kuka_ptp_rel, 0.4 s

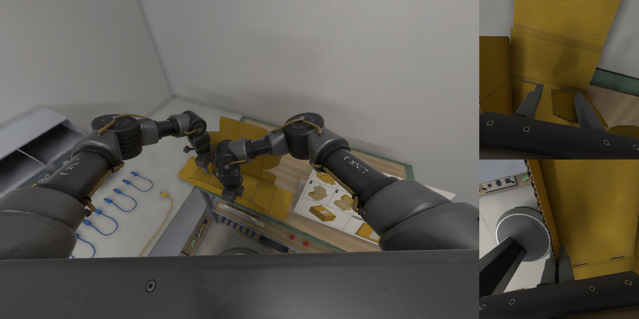R joints 73 -7 -112 83 -71 -12 116, 405 16 63, -3 -5 -100, 91 -41 0, 3. L joints 73 13 -104 63 -65 -2 26, 568 138 63, -4 -9 -100, 91 -41 0, 55. Torso joints 868. Base. Head -1 54. Camera 122 -1 754, 58 -1 -81, -2 -100 0

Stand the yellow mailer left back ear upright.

R: GRIP(0.0)
L: PTP_REL {A1 -0.13, A2 0.09, A3 0.26, A4 1.13, A5 -0.16, A6 -0.66, A7 0.87}
